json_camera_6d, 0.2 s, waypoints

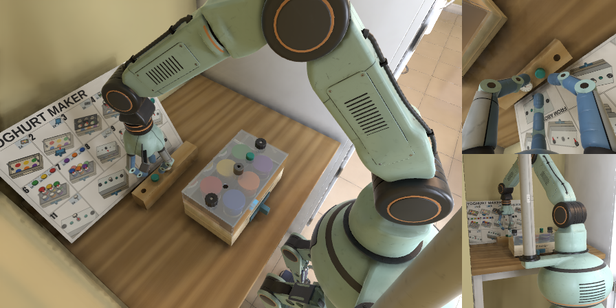R -205 33 729, -3 63 78, -96 -24 16, 33, tips 0 -24 146, 21 12 146, -21 12 146. Base. Camera 1527, 4 -63 -78
{"arm": {"position": [-0.205, 0.033, 0.729], "rotation": [-0.287, 0.740, -0.608, -0.957, -0.243, 0.155], "gripper": 0.033, "thumb": [0.000, -0.024, 0.146], "index": [0.021, 0.012, 0.146], "middle": [-0.021, 0.012, 0.146]}, "base": [0.000, 0.000, 0.000]}

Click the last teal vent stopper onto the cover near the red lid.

{"arm": {"position": [-0.209, 0.041, 0.740], "rotation": [-0.279, 0.741, -0.611, -0.959, -0.244, 0.141], "gripper": 0.033, "thumb": [0.000, -0.023, 0.146], "index": [0.022, 0.012, 0.146], "middle": [-0.022, 0.012, 0.146]}, "base": [0.000, 0.000, 0.000]}
